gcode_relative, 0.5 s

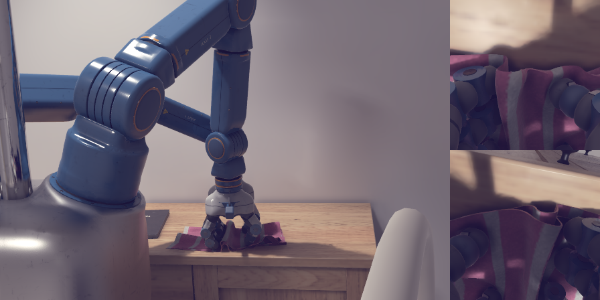R 384 -280 23, 7 2 -100, -13 99 1, 54, tips 0 -40 115, 15 38 116, -15 36 117. L 465 -272 22, 3 -2 -100, 13 -99 2, 32, tips 0 30 115, 15 -25 116, -16 -25 116. Camera -969 -538 496, 96 19 -19, 18 -98 -5

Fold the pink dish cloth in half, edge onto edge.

T1 G91 G1 X-0.4 Y-0.1 Z-0.4 A1.0 B0.0 C-0.1 S53.5
T1 M100 (thumb) 0.0 -1.3 1.3
T1 M100 (middle) 0.0 0.3 0.9
T2 G91 G1 X0.3 Y-0.2 Z5.1 A0.0 B0.0 C0.0 S45.3
T2 M100 (thumb) 0.0 6.7 0.2
T2 M100 (index) -0.1 -8.2 1.3
T2 M100 (middle) 0.7 -7.8 1.0
